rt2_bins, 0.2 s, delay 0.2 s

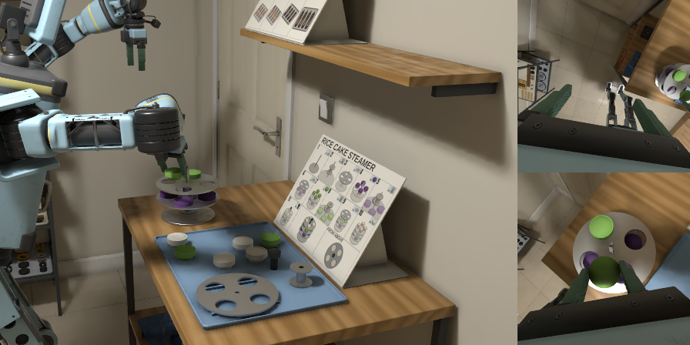R 447 -118 163, 37 33 -87, 67 -74 0, 54. L 481 309 403, 0 0 -100, 0 -100 0, 110. Base. Camera -163 -1718 725, 46 83 -32, 88 -48 2

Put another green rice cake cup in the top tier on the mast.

0 129 136 124 128 128 128 139 128 128 128 128 128 128 0 128 128 128
